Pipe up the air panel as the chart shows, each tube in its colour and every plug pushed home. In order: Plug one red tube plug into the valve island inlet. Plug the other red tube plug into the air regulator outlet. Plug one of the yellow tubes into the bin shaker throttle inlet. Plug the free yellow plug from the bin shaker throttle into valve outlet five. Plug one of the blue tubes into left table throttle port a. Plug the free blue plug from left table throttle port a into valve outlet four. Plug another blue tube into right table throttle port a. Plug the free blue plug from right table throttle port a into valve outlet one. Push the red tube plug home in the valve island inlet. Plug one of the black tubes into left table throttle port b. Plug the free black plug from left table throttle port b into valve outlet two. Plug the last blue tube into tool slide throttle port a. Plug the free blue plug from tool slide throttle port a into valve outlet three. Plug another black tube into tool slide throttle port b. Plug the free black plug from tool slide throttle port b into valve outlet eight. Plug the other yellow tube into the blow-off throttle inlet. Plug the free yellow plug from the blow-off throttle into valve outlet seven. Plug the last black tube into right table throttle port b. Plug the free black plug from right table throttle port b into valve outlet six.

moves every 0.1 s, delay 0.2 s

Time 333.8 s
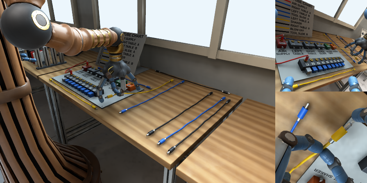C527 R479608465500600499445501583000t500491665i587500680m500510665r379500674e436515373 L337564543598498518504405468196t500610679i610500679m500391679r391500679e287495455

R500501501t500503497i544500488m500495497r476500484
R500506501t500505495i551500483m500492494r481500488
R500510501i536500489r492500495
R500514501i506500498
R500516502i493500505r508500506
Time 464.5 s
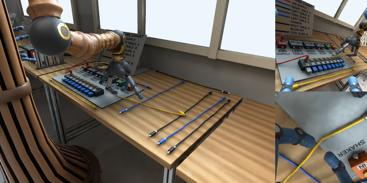C527 R478613483499600500562501578029t500472663i646500657m500521663r356500659e442524389 L337564543598498518504405468196t500610679i610500679m500391679r391500679e287495455

R500501500t500501499m500498499
R501504500t500503498i497500503m500495497r501500500
R501507500t500502500i500499500m500500499r498500498
R501511500500499500500m500501501
R500512499i501500499r497500497
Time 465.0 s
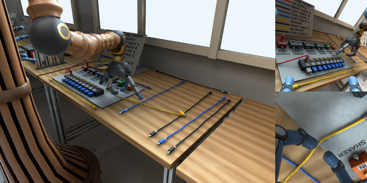C527 R479614483499600500562501578022t500477662i646500657m500519662r356500659e442524389 L337564543598498518504405468196t500610679i610500679m500391679r391500679e287495455

R500511500m500501501r495500496
R500509500
R500507501
R500506501
R500504501r498500498
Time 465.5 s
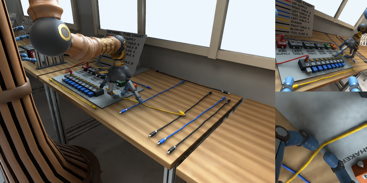C527 R479620482499600499561501579020t500480663i646500657m500519663r357500660e442524390 L337564543598498518504405468196t500610679i610500679m500391679r391500679e287495455

R500503501
Re504499499
R500501501500499500500
hold
Rr497500497
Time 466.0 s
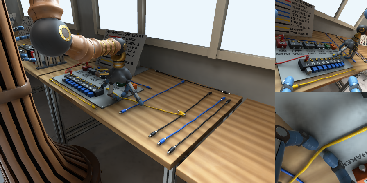C527 R479622483499600500561501579020t500480663i646500657m500519663r356500659e442525391 L337564543598498518504405468196t500610679i610500679m500391679r391500679e287495455

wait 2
Rt500504500m500497500r498500498
Rt500505500m500495500
Rt500505500
Rt500505500m500495500
Rt500505500m500495500
